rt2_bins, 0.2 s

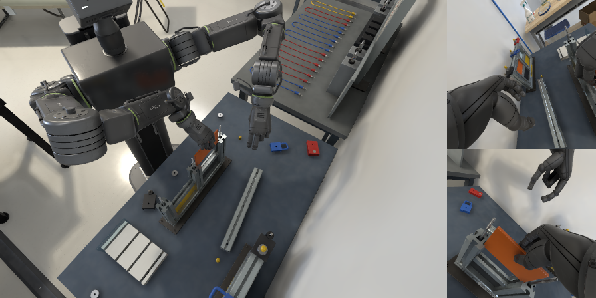R 336 120 263, 5 4 -100, 90 42 6, 2, tips 13 35 104, 17 50 105, 3 49 104, -8 34 56, -18 33 50. L 444 226 342, 0 0 -100, -77 64 0, 42, tips 13 -12 105, 20 -66 105, 5 -67 105, -9 -34 55, -18 -33 50. Base. Camera 717 -99 965, -40 31 -86, 58 81 2

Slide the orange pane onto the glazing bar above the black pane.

0 128 128 110 128 128 128 255 128 128 128 128 128 128 128 128 128 128 128 128 128 128 128 128 128 128 128 128 128 120 128 128 128 128 128 128 128 128 128 128 128 128 128 128 128 128 128 128
